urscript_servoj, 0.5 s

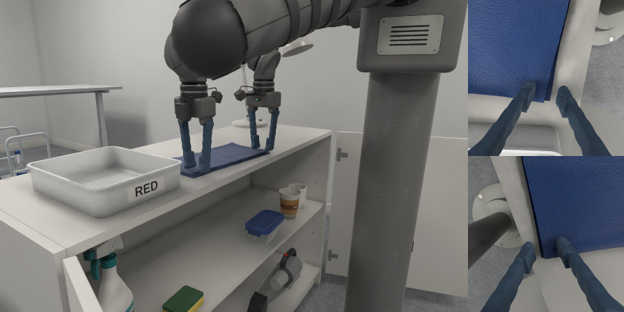R joints 92 20 -120 120 -125 75 11, 357 -48 812, -1 0 -100, 94 -33 -1, 34. L joints 56 47 -74 113 102 -110 -12, 447 209 811, -1 0 -100, -94 33 1, 34. Camera 84 878 1035, 36 -90 -26, -93 -37 0
servoj([1.6084, 0.3560, -2.0927, 2.0986, -2.1739, 1.3157, 0.1835]) # right
rq_move(185) # right
servoj([0.9822, 0.8286, -1.2855, 1.9709, 1.7792, -1.9149, -0.2071]) # left
rq_move(185) # left

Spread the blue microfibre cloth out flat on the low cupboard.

servoj([1.5815, 0.3505, -2.1071, 2.0778, -2.2003, 1.2994, 0.1894]) # right
servoj([0.9524, 0.8231, -1.2839, 1.9520, 1.7335, -1.8854, -0.2345]) # left
